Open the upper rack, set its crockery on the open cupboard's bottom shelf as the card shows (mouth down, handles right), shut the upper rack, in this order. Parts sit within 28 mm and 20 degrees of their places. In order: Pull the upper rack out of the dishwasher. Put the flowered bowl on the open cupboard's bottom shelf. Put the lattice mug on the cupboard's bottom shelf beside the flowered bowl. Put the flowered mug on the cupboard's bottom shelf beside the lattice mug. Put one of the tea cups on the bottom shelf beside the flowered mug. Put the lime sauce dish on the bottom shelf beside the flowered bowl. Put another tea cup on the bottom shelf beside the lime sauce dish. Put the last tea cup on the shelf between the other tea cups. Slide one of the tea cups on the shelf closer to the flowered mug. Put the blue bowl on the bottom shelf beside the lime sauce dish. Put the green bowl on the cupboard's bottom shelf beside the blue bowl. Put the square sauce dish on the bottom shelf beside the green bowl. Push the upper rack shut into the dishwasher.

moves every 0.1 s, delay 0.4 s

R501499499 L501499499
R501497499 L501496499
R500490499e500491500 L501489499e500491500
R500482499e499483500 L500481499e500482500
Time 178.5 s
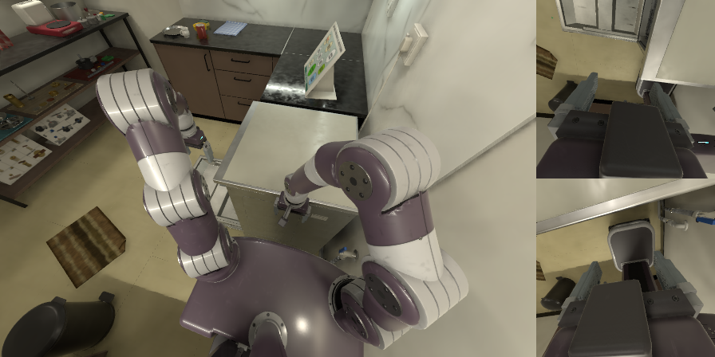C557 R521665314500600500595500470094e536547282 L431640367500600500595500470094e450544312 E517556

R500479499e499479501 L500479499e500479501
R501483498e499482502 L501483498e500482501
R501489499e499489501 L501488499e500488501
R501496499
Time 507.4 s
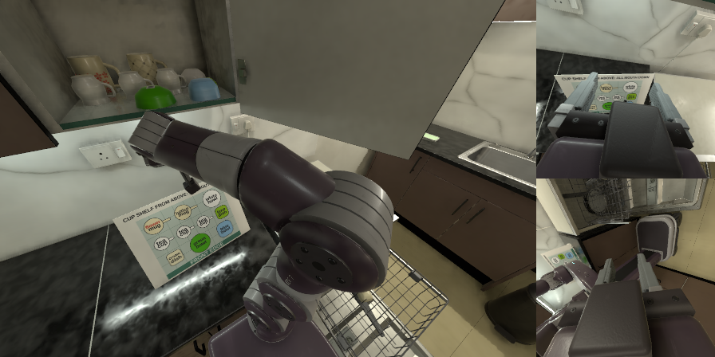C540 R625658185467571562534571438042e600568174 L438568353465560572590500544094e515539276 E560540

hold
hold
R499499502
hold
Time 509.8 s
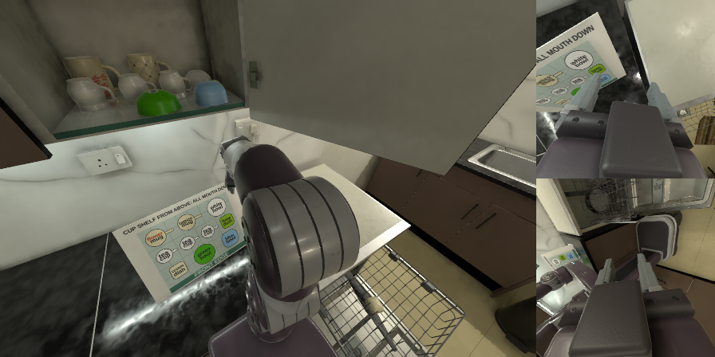C541 R625658184467571562534570438042e601568172 L485610359500591540600502496085e505538273 E560540

L552526480493517504500
L551526476494517504500
L549525474495518504500
L547523472496518504500
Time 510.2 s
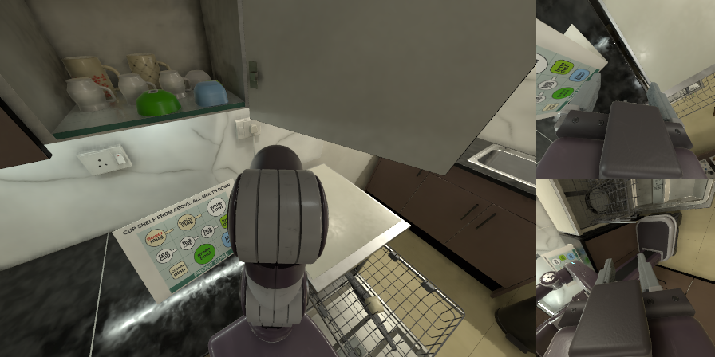C541 R625658184467571562534570438042e601568172 L508624354502597525596505471085e502538278 E560540

L547523469497517504500
L545524467498516503500
L544524466498516502500
L543524465499516502500
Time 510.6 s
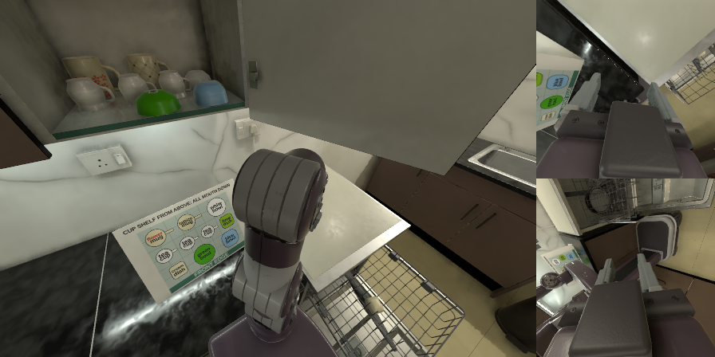C541 R625658184467571562534570438042e601568172 L531635344499599516584510447085e504538286 E560540

L542525465500515501500
L541528465499514500500
L541529467499513499500
L542530469499512498500e544518495
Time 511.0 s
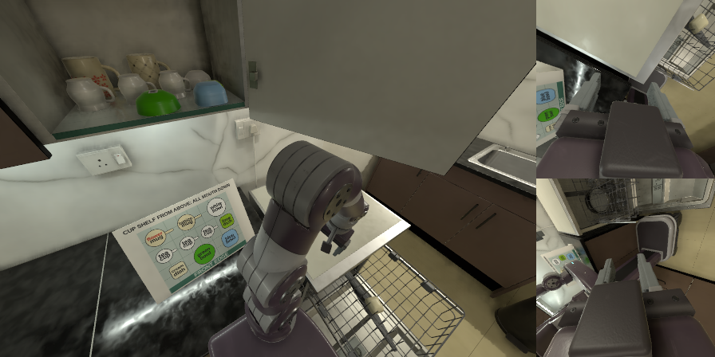C541 R625658184467571562534570438042e601568172 L551646330495599515567515427085e515540292 E560540

L541532471499511497500e544521494
L542535475498510496500e543526493
L543539479498509495500e541531494
L543541484497507493500e539535496
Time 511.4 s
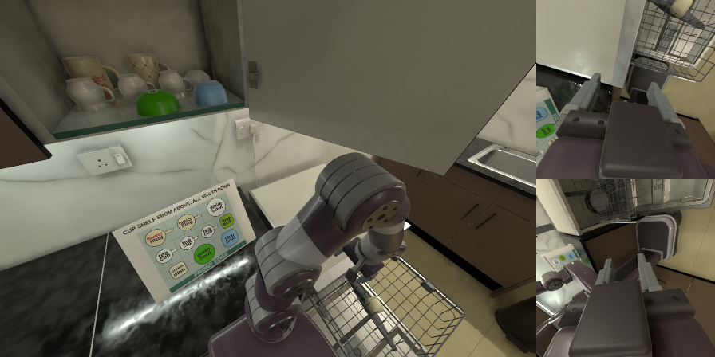C541 R625658184467571562534570438042e601567172 L570658314495598517550517415085e532546292 E560540

L543541490497506492500e536537500
L543543497497506492500e534539503
L542544502497506491500e531542507
L540545509497505489500
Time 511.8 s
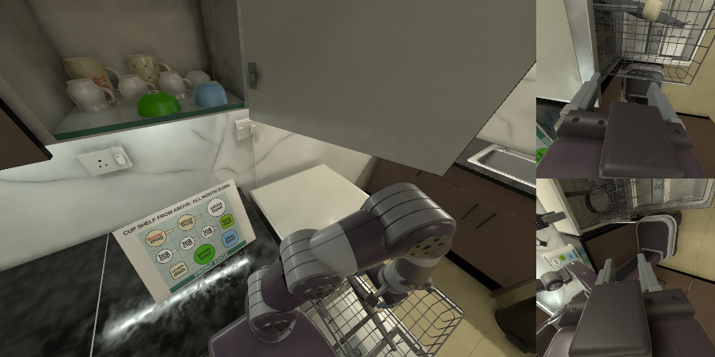C541 R625658184467571562534570438042e601568172 L589674303501599516536515408085e552558289 E560540

L539544515498505488500
L537543521499504487500
L534542526499504487500
L529540527500503487500
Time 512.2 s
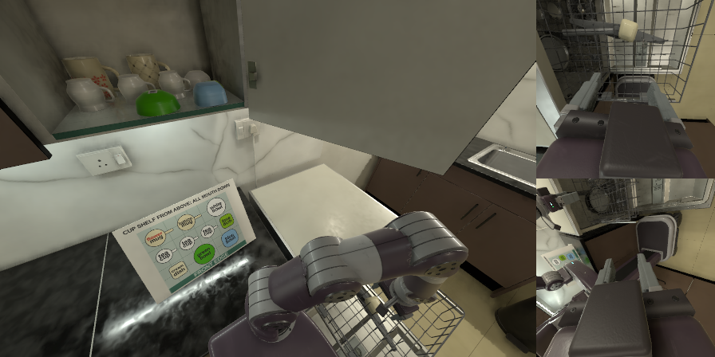C541 R625658184467571562534570438042e601567172 L608693301511599512529508405085e567576290 E560540

L524538526501502488500
L515534519501502492500
L507530512501501495500
L504525506
